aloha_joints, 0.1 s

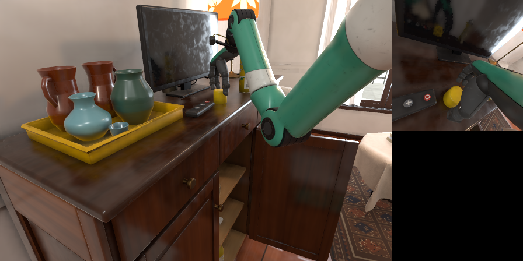R joints 43 33 108 1 -104 -1, 571 -418 1110, 0 0 -100, 76 -65 0, 85, tips 22 4 153, 30 110 155, 6 109 155. Camera 179 407 1312, 49 -78 -39, -86 -51 -4
[0.745, 0.567, 1.886, 0.022, -1.811, -0.026, 0.72, 0.022, 0.004, 0.153, 0.030, 0.110, 0.155, 0.006, 0.109, 0.155]

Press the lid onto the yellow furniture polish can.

[0.743, 0.532, 1.881, 0.020, -1.768, -0.025, 0.70, 0.022, 0.005, 0.153, 0.030, 0.111, 0.155, 0.006, 0.108, 0.155]
